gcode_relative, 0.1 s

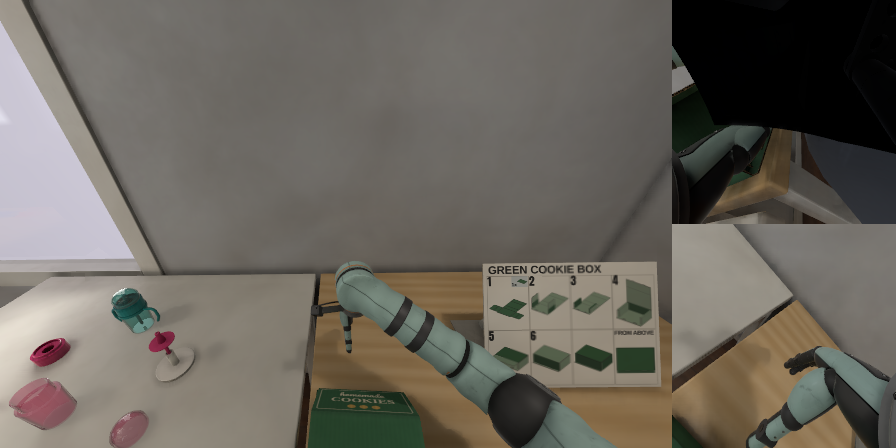R 513 33 881, -29 -4 -96, 95 11 -29, 81, tips 13 -10 103, 18 89 104, 3 90 105. L 254 75 743, 12 -19 -97, -52 83 -23, 25, tips 47 -87 62, 23 -122 80, 4 -129 86. Base. Camera 162 13 1382, 87 11 -49, 12 -99 -2

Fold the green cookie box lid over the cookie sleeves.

T2 G91 G1 X0.4 Y0.3 Z-2.6
